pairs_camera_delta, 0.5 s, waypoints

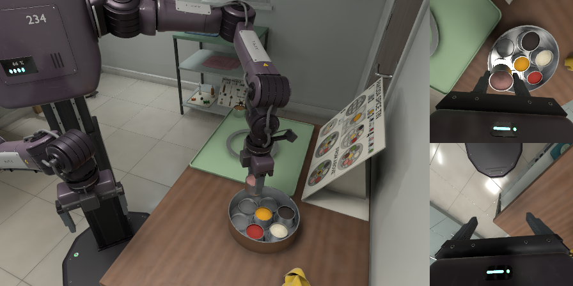R -277 179 682, 1 79 61, 91 -27 33, 110. L 112 111 798, 1 79 62, 20 60 -77, 49. Base. Camera 689, -1 -79 -61

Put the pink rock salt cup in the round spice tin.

R: position x=+0 y=+0 z=+0 rotation rx=+0.0 ry=+0.0 rz=+0.0 | L: position x=-41 y=+43 z=-37 rotation rx=-0.2 ry=+6.3 rz=+4.8 grip=-6 | base forward=+0 left=+0 turn_left=+0.0
